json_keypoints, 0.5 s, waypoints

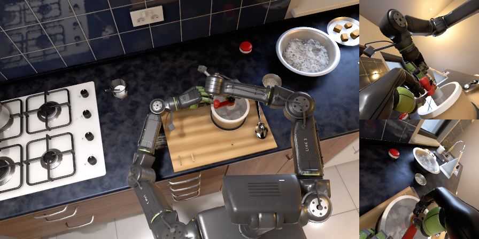R 561 -137 161, 0 -1 -100, 33 -94 1, 8, tips 13 35 123, 22 52 122, 6 64 126, -10 43 56, -22 42 51. L 561 -50 149, -1 -82 -58, 0 58 -82, 3, tips 15 -38 124, 21 -55 126, 4 -56 125, -12 -56 122, -28 -58 109. Base. Camera -39 186 1263, 44 -7 -89, -25 -97 -4
{"right": {"points": [561.0, -136.6, 281.1, 556.3, -124.2, 161.0, 565.6, -150.4, 161.2], "thumb": [13.4, 35.2, 123.1], "index": [22.3, 51.9, 121.9], "middle": [6.0, 63.9, 125.5], "ring": [-9.7, 43.2, 55.7], "little": [-21.7, 41.9, 50.8]}, "left": {"points": [561.9, 47.9, 218.5, 561.1, -43.3, 139.7, 561.0, -56.6, 158.3], "thumb": [14.6, -37.7, 124.5], "index": [20.9, -55.3, 125.8], "middle": [4.1, -55.7, 124.8], "ring": [-12.5, -55.7, 121.6], "little": [-28.0, -58.4, 109.3]}, "base": [0.0, 0.0, 0.000]}

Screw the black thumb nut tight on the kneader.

{"right": {"points": [559.6, -136.8, 281.1, 552.0, -122.6, 161.2, 566.1, -150.1, 161.0], "thumb": [13.3, 32.5, 123.4], "index": [22.3, 54.4, 122.4], "middle": [5.9, 66.1, 125.7], "ring": [-10.2, 42.8, 55.8], "little": [-21.0, 41.7, 51.0]}, "left": {"points": [561.2, 48.1, 218.8, 560.4, -43.1, 140.0, 560.3, -56.3, 158.6], "thumb": [14.6, -37.8, 124.5], "index": [21.0, -55.2, 125.8], "middle": [4.3, -55.3, 125.0], "little": [-27.9, -58.6, 109.3]}, "base": [0.0, 0.2, 0.000]}
